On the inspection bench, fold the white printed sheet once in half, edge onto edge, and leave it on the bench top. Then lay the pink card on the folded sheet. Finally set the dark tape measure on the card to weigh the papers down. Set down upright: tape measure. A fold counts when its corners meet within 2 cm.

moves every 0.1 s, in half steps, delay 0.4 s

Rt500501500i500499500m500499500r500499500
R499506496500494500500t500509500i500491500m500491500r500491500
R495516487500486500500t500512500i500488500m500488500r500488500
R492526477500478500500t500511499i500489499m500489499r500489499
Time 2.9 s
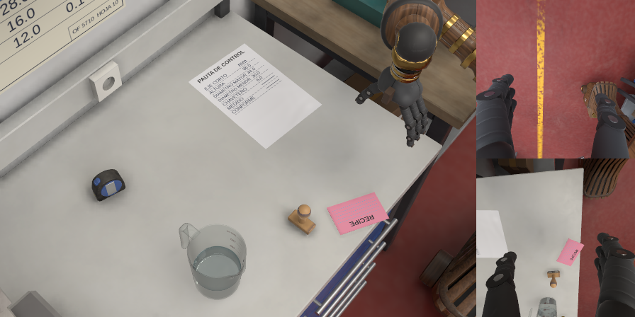C556 R588775462500600500575500434126t500425645i523574647m500574647r477574647e607756535 L772775240501600500425500566126t500576645i523426647m500426647r477426647e782727324

R491536469500470500500t500508499i500490499m500490499r500490499
R489540463500466502500t500507500i500489500m500489500r500489500
R487542462499464502500t500506500i500488500m500488500r500488500
R487542462498464500500t500507500i500488500m500488500r500488500
R487544462498464500500t500507500i500495500m500495500r500495500
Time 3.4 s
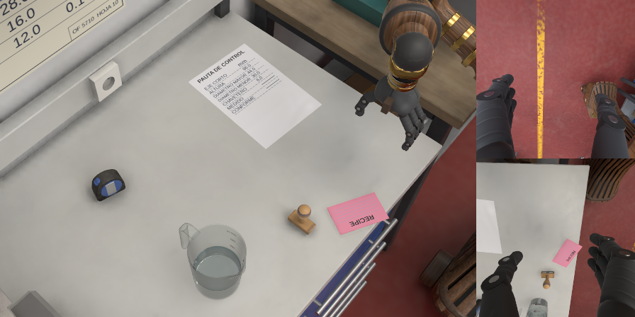C556 R586779458500600500583500444106t500437645i523561647m500561647r477561647e607753535 L771775240501600500425500566126t500576645i523426647m500426647r477426647e782727324

R487544462498464500500t500508499i500495500m500495500r500495500
R489542462498464500500t500509499
R489542463500464502500t500504500i500499500m500499500r500499500
R487542464500464502500t500505500i500495500m500495500r500495500
R487542462498464500500t500502500i500499500m500499500r500499500
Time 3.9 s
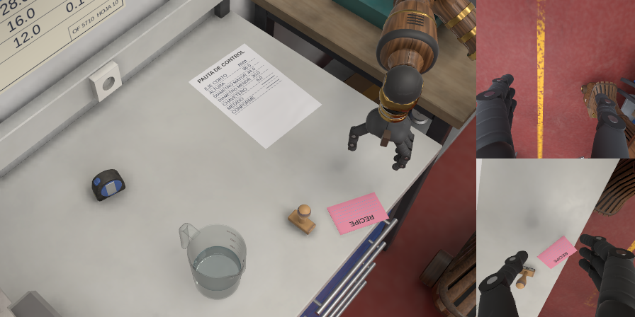C556 R583792448500600500597500476083t500445645i523546647m500546647r477546647e610738530 L771775240501600500425500566126t500576645i523426647m500426647r477426647e782727324

R487544462498464500500t500504500i500499500m500499500r500499500
R487542464498464500500t500508500i500496500m500496500r500496500
R490538467498466500500t500516499i500492500m500492500r500492500
R492530473498474500500t500501500i500501500m500501500r500501500
R493520481498482500500
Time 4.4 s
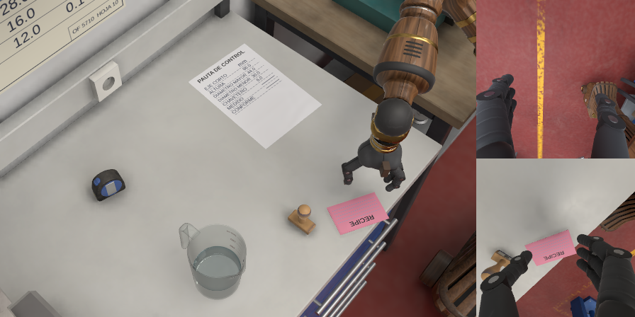C556 R579805436499600501599501514072t500452645i523543647m500543647r477543647e610719511 L772775240501600500425500566126t500576645i523426647m500426647r477426647e782727324

R496510491498490500500 L500498502
R500504498
hold
hold
hold
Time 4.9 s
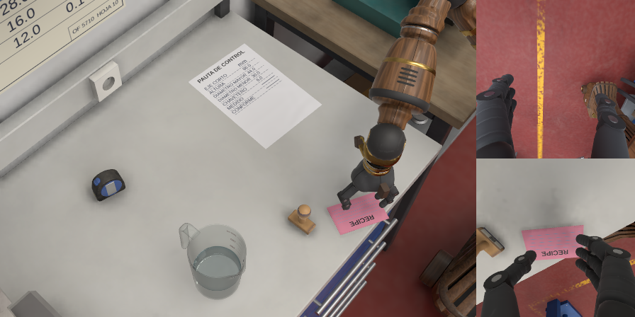C556 R577813430499600500594501535066t500458645i523542647m500542647r477542647e609714500 L772775239501600500425500566126t500576645i523426647m500426647r477426647e782727324

hold
R500512500
R500524500
R498530500
R498530500
R500528500
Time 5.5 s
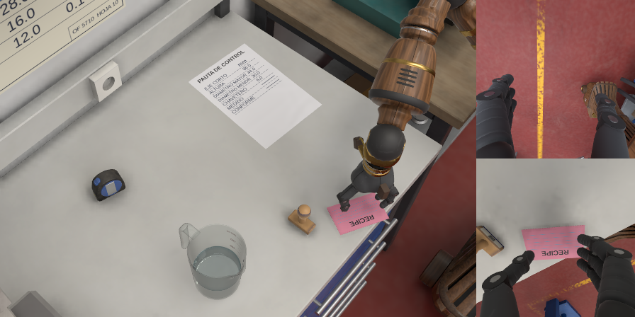C556 R577813430499600499594501535069t500456645i523543647m500543647r477543647e608715499 L772775240501600500425500566126t500576645i523426647m500426647r477426647e782727324

R502524500
R500514500
hold
hold
hold
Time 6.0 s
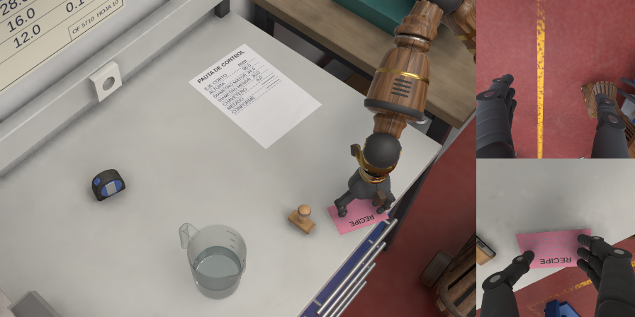C556 R576821429499600499594501535069t500456645i523543647m500543647r477543647e605717498 L771775240501600500425500566126t500576645i523426647m500426647r477426647e782727324

R481508517
R463508534
R450508547i500500501m500500501
R443508553r500500501
R441508553
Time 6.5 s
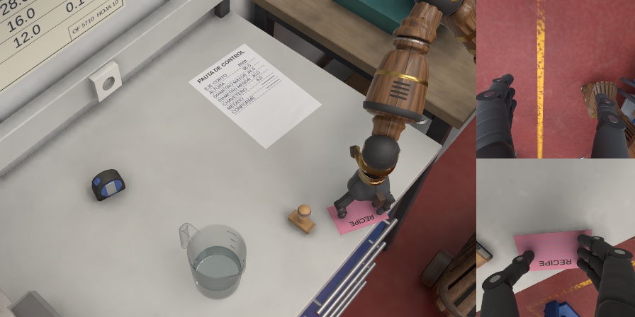C556 R576821429500600500594500535069t500456645i523543646m500543646r477543646e605718497 L772775240501600500425500566126t500576645i523426647m500426647r477426647e782727324

R442508551
R440508549i500498500r500499500
R437508548i500499500m500497501r500498500
R434508540
R429508531r500498500
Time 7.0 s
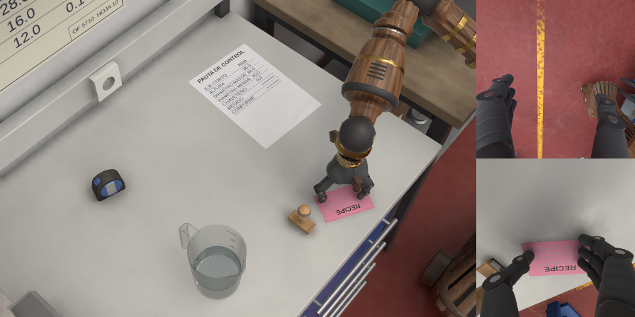C556 R564821441500600499594500535071t500456645i523544647m500545647r477544647e600735514 L772775240500600500425500566126t500576645i523426647m500426647r477426647e782727324

R426508518m500498500
R421508504
R421506494r500495501
R421506488r500494501
R421506486501500504500r500493501
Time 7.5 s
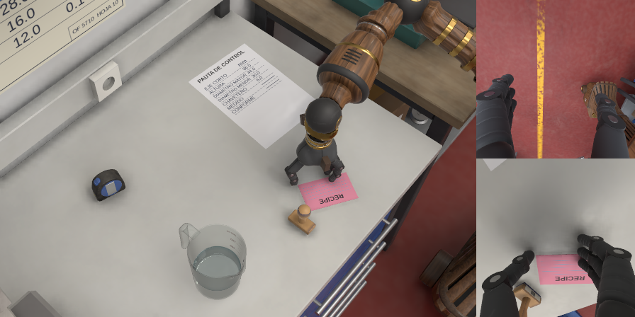C556 R548821452501600499594500535069t500456645i523543647m500543647r477545646e598745520 L772775240500600500425500566126t500576645i523426647m500426647r477426647e782727324

R421506486
R422506490r500493501
R423506498r500492501
R427504511r500495500
R430504527r500498500
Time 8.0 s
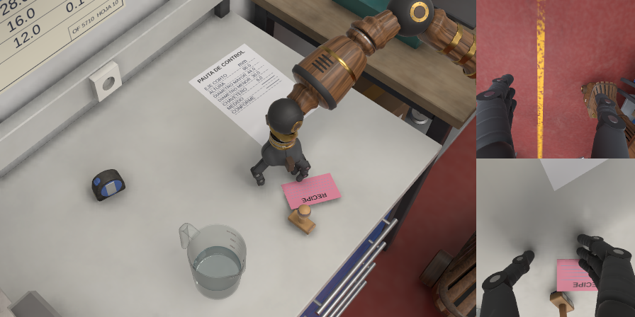C556 R527821451501600499594499535069t500456645i523543647m500542647r477546646e593734497 L772775240500600500425500566126t500576645i523426647m500426647r477426647e782727324

R443504530r500499500
R459502526m500500499r500501500
R477488516i500499499
R491470504r500502500
R498452500r500502500
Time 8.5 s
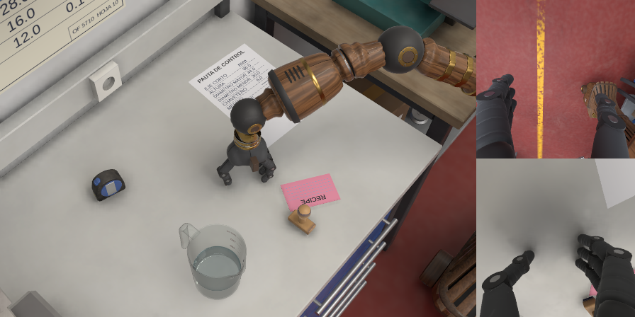C556 R507822453500600500594500535070t500456645i523544647m500543647r477540647e586744476 L772775240500600500425500566126t500576645i523426647m500426647r477426647e782727324

R500446500
R500454500i500501501
R500468500m500500501r500501500
R500484500
hold
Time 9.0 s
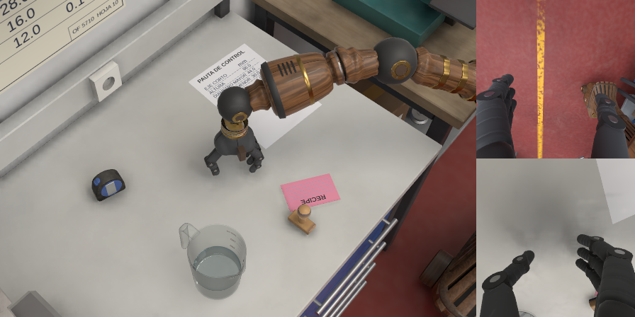C556 R502816456499600499594501535070t500456645i523542646m500543646r477541647e586745476 L771775240501600500425500566126t500576645i523426647m500426647r477426647e782727324

hold
R525502494t500504500i500496500m500496500r500496500
R554504487500502500500t500512500i500488500m500488500r500488500
R574502482500504500500
R584502480500504500500t500512500i500488500m500489500r500489500
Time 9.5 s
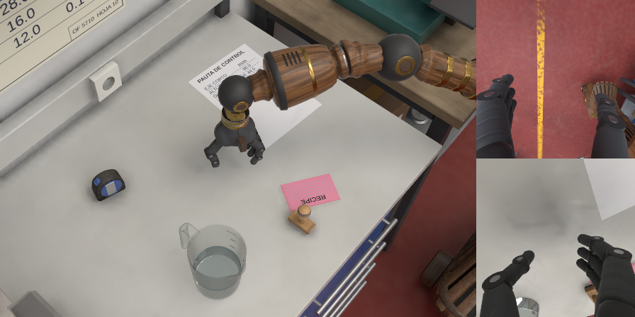C556 R502809456499600499594501535070t500456645i523544647m500543647r477542647e586742475 L772775240501600500425500566126t500576645i523426647m500426647r477426647e782727324

R593506478500504500500t500504499i500498499m500498499r500497499
R601508474500504500500t500513497i500493498m500493498r500493498
R605508473500504498500t500503499i500497499m500498499r500498499
R609508474500504498500t500510498i500494499m500494499r500494499
R603512475500504498500t500498501i500502501m500501501r500502501
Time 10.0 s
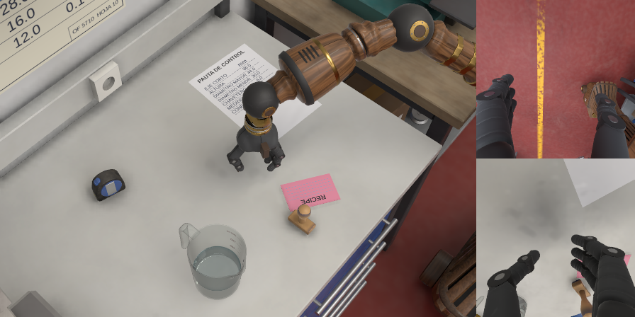C556 R517810452498600500594502533048t500466645i523532647m500532647r477531647e593732489 L772775240501600500425500566126t500576645i523426647m500426647r477426647e782727324

R591518478500504498500t500497501i500501501m500500501r500501501
R562526485
R531536493t500497501
R510538498
R502536500
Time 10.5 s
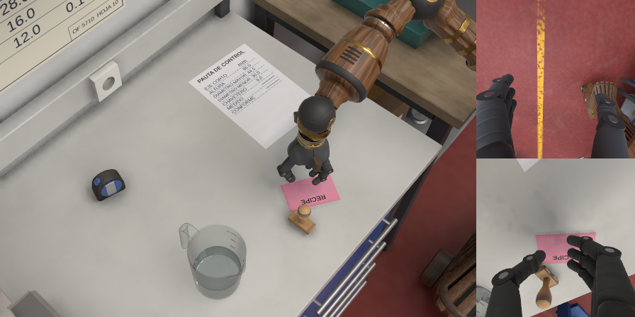C556 R548813444498600499596502529035t500474644i523527646m500527646r477527646e601731510 L772775240501600500425500566126t500576645i523426647m500426647r477426647e782727324

R500524502
hold
R498510500
Rm500502501r500502501
hold
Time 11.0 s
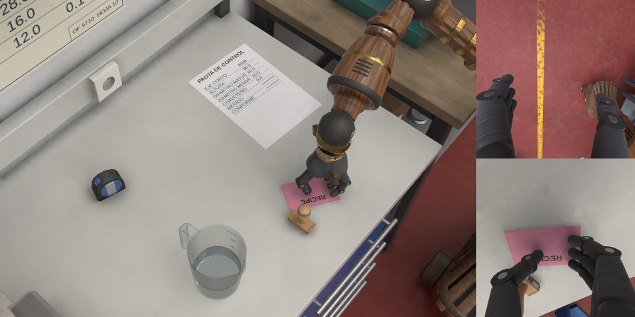C556 R554821443498600500596502528039t500470645i523528646m500528646r477528646e599734511 L771775240501600500425500566126t500576645i523426647m500426647r477426647e782727324

R490508502i500502501
R481508505m500502501r500503501
R471510507m500502501
R469510507
R471510507
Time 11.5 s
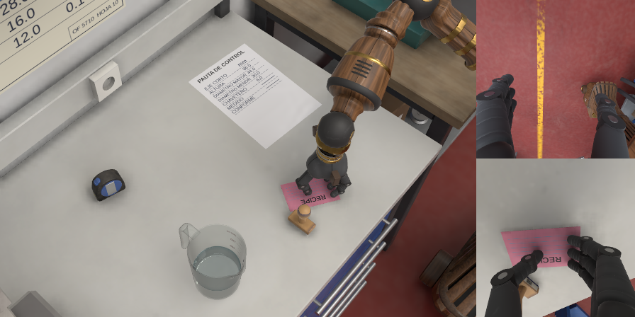C556 R554821443499600500596501528038t500470645i523527646m500527646r477527646e599734510 L772775240500600500425500566126t500576645i523426647m500426647r477426647e782727324

R471510507
R469510507
R469510507
R471510507
R471510507r500500501
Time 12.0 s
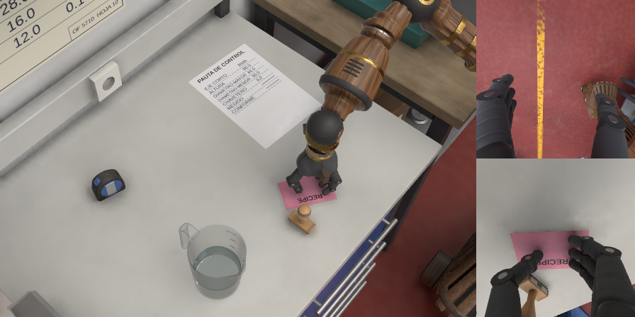C556 R548821445499600500596501528040t500470645i523528647m500528647r477529647e598733507 L772775240500600500425500566126t500576645i523426647m500426647r477426647e782727324

R477510506i500500501
hold
hold
R496508501t500499500i500501500r500501500
R496496499498492500500t500492500i500508500m500508500r500509500
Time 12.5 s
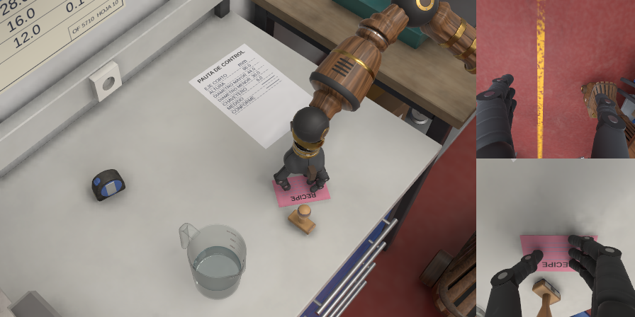C556 R541821446499600500596501528040t500470645i523529647m500529647r477529647e597732504 L772775240500600500425500566126t500576645i523426647m500426647r477426647e782727324

R497478497498484499500i500510500m500510500r500510500
R497454497496474499500t500494500i500507500m500507500r500507500
R501438494493468497500i500502500m500502500r500501500
R500438490493466497500m500499500
R497446486495464497500
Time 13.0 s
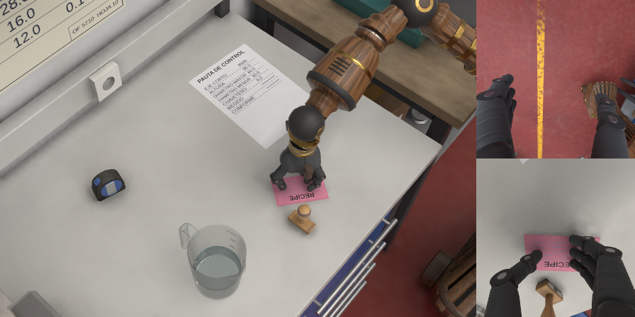C556 R539820446500600499595500532047t500467645i523532647m500532647r477533647e597732503 L772775240501600500425500566126t500576645i523426647m500426647r477426647e782727324

R495458479495464495500
R495466470495464495500
R494476466495464495500
R495484460493464496500
R493492454493464496500
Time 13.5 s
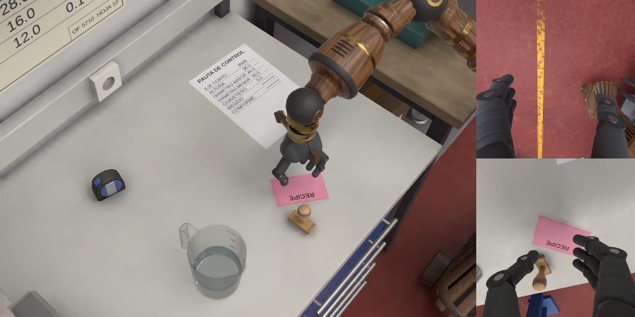C556 R539805443504600494580500560055t500463645i523536647m500536647r477536647e600727502 L772775240501600500425500566126t500576645i523426647m500426647r477426647e782727324

R493498452493464497500
R493500454493466497500
R495500460495470497500
R495500470495478497500
R497500480496486499500
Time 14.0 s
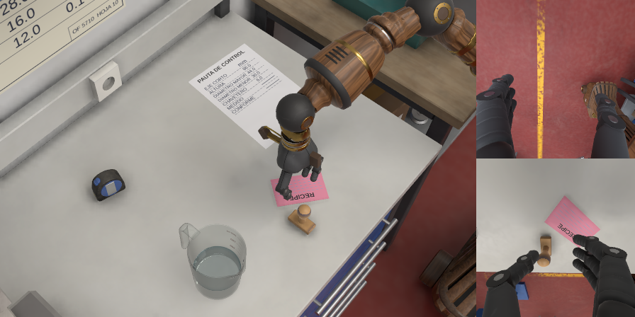C556 R537800432511599491555501583055t500463645i523536647m500536647r477536647e599722487 L772775240501600500425500566126t500576645i523426647m500426647r477426647e782727324

R500500492
hold
hold
hold
R504510499
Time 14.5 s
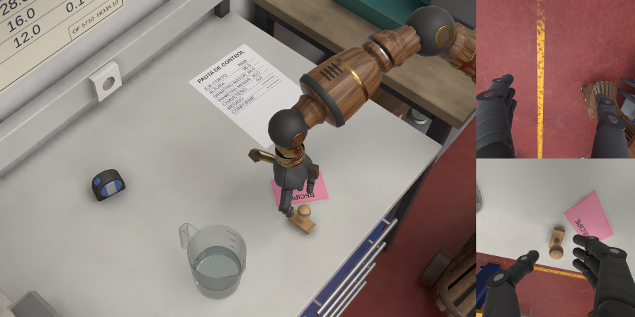C556 R536801423515598490536504593055t500463645i523536647m500536647r477536647e598722475 L771775240501600500425500566126t500576645i523426647m500426647r477426647e782727324

R511522495
R513526495
R514526497
R514524497
R512520497
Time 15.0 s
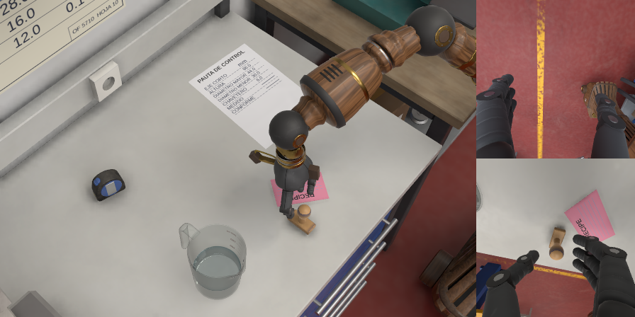C556 R537803423514598490536504593055t500463645i523536647m500536647r477536647e598722475 L772775240501600500425500566126t500576645i523426647m500426647r477426647e782727324

R508512498
hold
R500498500
hold
hold
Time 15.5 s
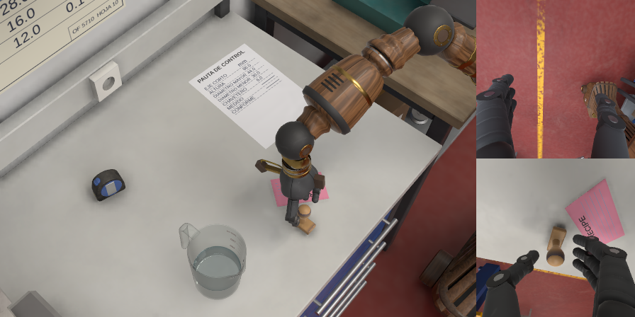C556 R540809422515598490536504593055t500463645i523536647m500536647r477536647e597722475 L772775240501600500425500566126t500576645i523426647m500426647r477426647e782727324

hold
Rt500508500i500491500m500491500r500491500
R502498500t500512500i500488500m500487500r500488500
Rt500512500i500488499m500487499r500487499
Rt500512500i500487500m500487500r500487500
R500498500t500512500i500487500m500487500r500487500
Rt500507500i500495500m500496500r500496500
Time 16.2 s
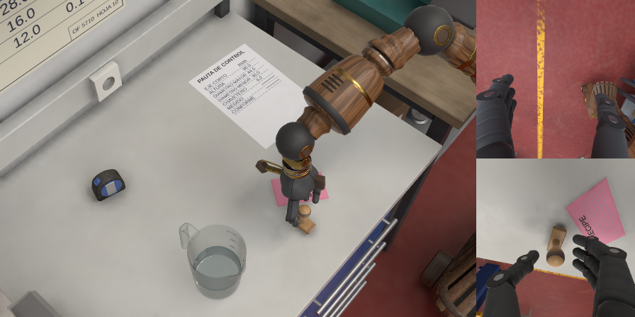C556 R540809422514598490536504593052t500464645i523535647m500535647r477534647e597722475 L772775240501600500425500566126t500576645i523426647m500426647r477426647e782727324

Rt500507497i500499498m500496498r500498498
Rt500514493i500497497m500492495r500497497
Rt500519491i500494497m500487495r500493497
Rt500516493m500485495
Rt500516493i500494498m500482494r500491497
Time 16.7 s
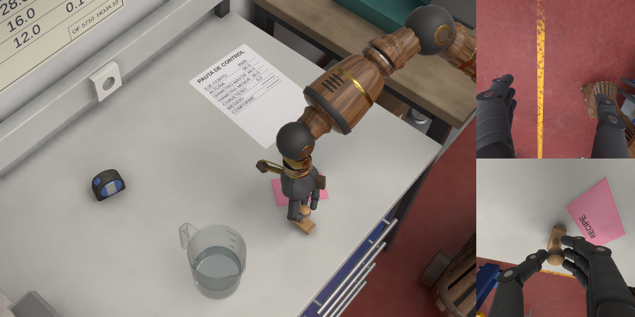C556 R541808422514598490536504593025t500478646i523517647m500520648r477516647e597722475 L772775240501600500425500566126t500576645i523426647m500426647r477426647e782727324

R499496502t500510497i500499500m500484495r500494498
R494482508t500509497i500501501m500485496
R487468513
R481458517r500495499
R479454517t500511496
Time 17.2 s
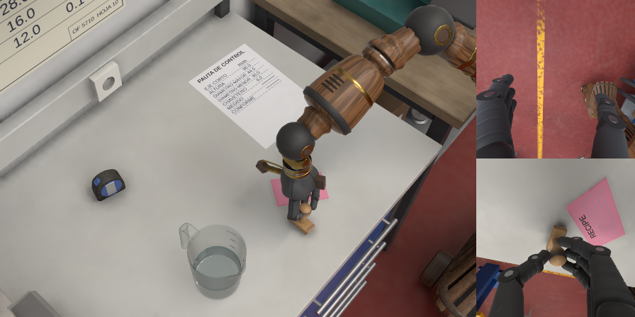C556 R541808422514598490536504593022t500482643i523511643m500523647r477516645e597722475 L772775240501600500425500566126t500576645i523426647m500426647r477426647e782727324

R483458516
R489468513
R493482506
hold
R500500500502500500500
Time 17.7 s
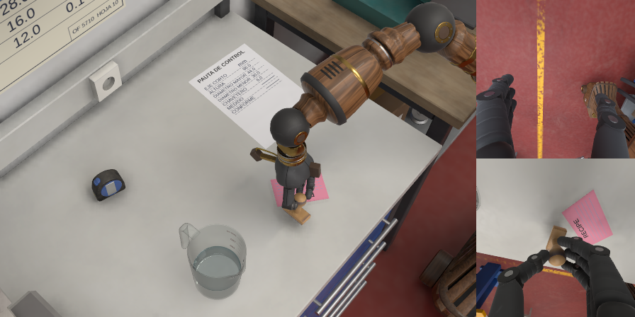C556 R537800425515598490536504593022t500481644i523512644m500522647r477515646e598722477 L772775240501600500425500566126t500576645i523426647m500426647r477426647e782727324

hold
hold
R489486507494506501500
R477472514487512505500
R468462522481518509500i500499500m500485495r500494498
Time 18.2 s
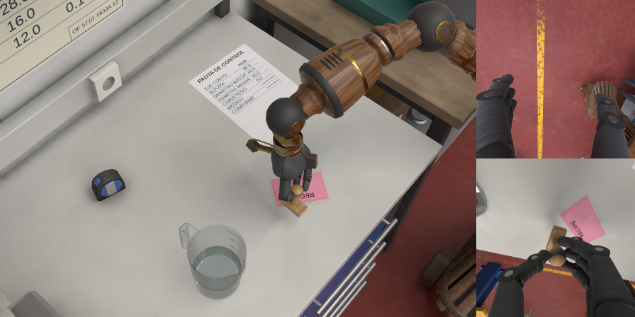C556 R535796427515598490536504593022t500481644i523512644m500522647r477515646e598721476 L772775240501600500425500566126t500576645i523426647m500426647r477426647e782727324

R465456527480522509500
R462452530477524508500
R462452530477526508500
R462454532477526506500
R463454534477524506500
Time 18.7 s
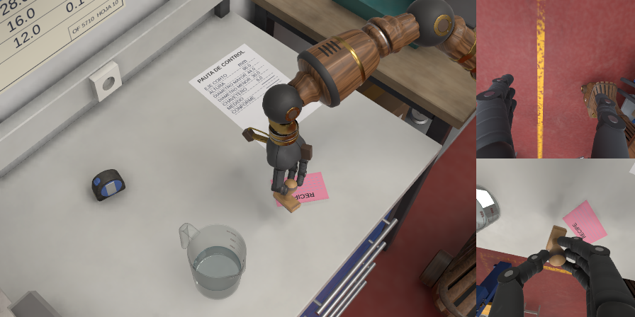C556 R530791429510598481544512589022t500481644i523512644m500522647r477515646e598722482 L772775240501600500425500566126t500576645i523426647m500426647r477426647e782727324

R465454535475524506500
R466456537474524504500
R466460539476524502500
R468462538476524502500
R470462540474524502500
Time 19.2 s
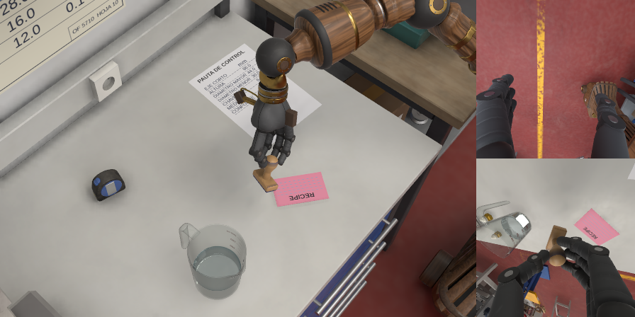C556 R520778437497591459562534571022t500481644i523511644m500522647r477515646e599724496 L772775240501600500425500566126t500576645i523426647m500426647r477426647e782727324

R471466542474522502500
R471468542473522500500
R471470542473522498500
R471474542473522498500
R473476543473520498500
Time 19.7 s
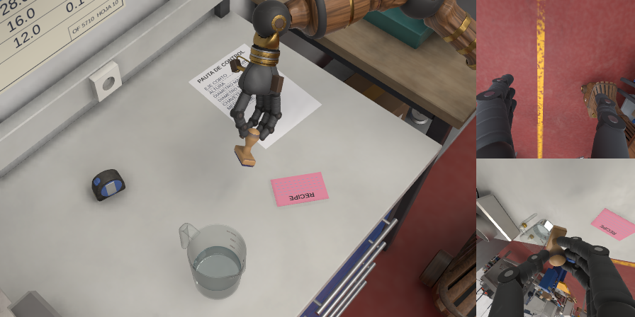C556 R510767447483579441574550545022t500481644i523511644m500522647r477515646e601730509 L771775240501600500425500566126t500576645i523426647m500426647r477426647e782727324

R473478543470520497500
R473480543470520497500
R475484543472518496500
R477486540472518494500
R476488539470518493500
